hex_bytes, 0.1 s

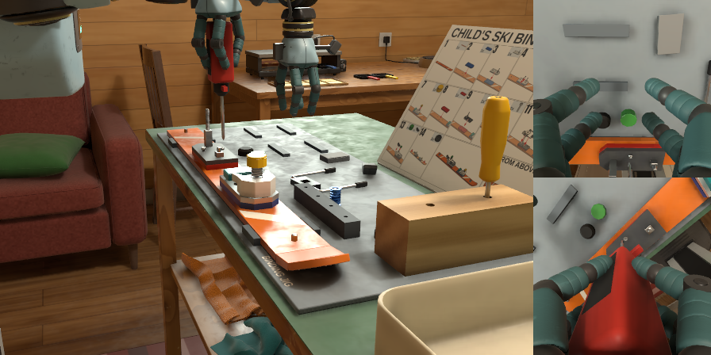R -85 115 1071, 1 100 4, -41 4 -91, 15, tips 20 -15 128, 19 16 128, -19 17 129, -19 -19 130. L 60 210 1142, 0 100 0, 34 0 -94, 39, tips 19 28 131, 19 -28 131, -19 -28 131, -19 28 131. Base. Camera 1140, 0 30 95, 100 0 0

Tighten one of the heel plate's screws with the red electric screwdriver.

80380381981580180DFF5800800800800800800800800800800800800800800800800800800A40800800800800800800800800800800800800800800800
